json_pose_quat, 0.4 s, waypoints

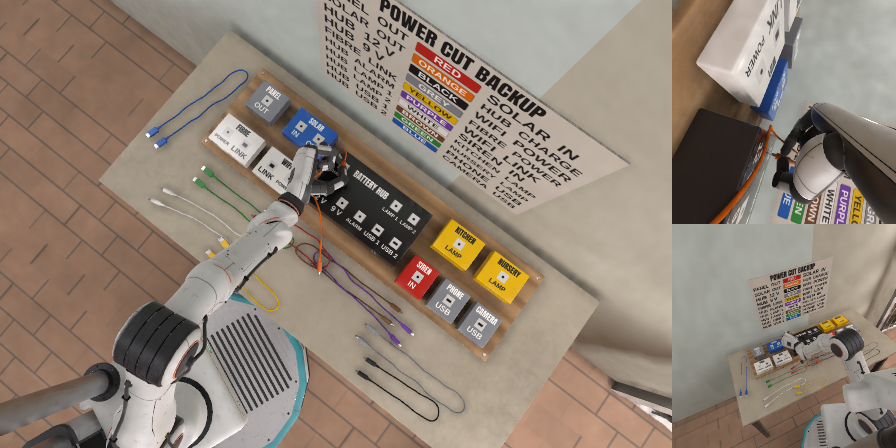R 719 326 104, 89 -20 -41, 23 97 2, 0, tips 24 52 155, 26 77 157, 9 64 89, -14 61 79, -31 59 72. Base. Camera 529 49 1277, 7 13 -99, 86 -51 0
{"arm": {"position": [0.719, 0.326, 0.104], "rotation": [0.539, 0.103, 0.834, -0.053], "gripper": 0.000, "thumb": [0.024, 0.052, 0.155], "index": [0.026, 0.077, 0.157], "middle": [0.009, 0.064, 0.089], "ring": [-0.014, 0.061, 0.079], "little": [-0.031, 0.059, 0.072]}, "base": [0.000, 0.000, 0.000]}

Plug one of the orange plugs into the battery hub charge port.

{"arm": {"position": [0.720, 0.326, 0.101], "thumb": [0.025, 0.060, 0.152], "index": [0.028, 0.071, 0.154], "middle": [0.009, 0.065, 0.089], "little": [-0.031, 0.059, 0.073]}}
